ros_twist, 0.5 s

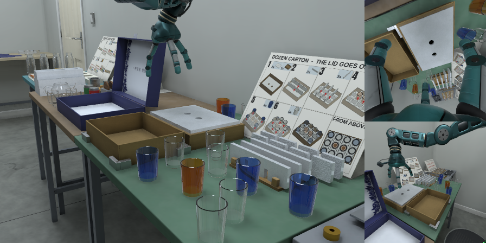R 492 383 212, 13 -13 -98, 80 -57 18, 148, tips 0 -84 153, 73 42 153, -73 42 153. Base. Camera 118 -698 363, 34 90 -28, 93 -36 0

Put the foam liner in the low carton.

twist: {linear: {x: 0.036, y: -0.035, z: -0.011}, angular: {x: 0.00, y: -0.06, z: -0.52}}
gripper: {position: 0.148}
thumb: {thumb_x: 0.000, thumb_y: 0.000, thumb_z: 0.000}
index: {index_x: 0.000, index_y: 0.000, index_z: 0.000}
middle: {middle_x: 0.000, middle_y: 0.000, middle_z: 0.000}
cmd_vel: {linear: {x: 0.000, y: 0.000}, angular: {z: 0.000}}
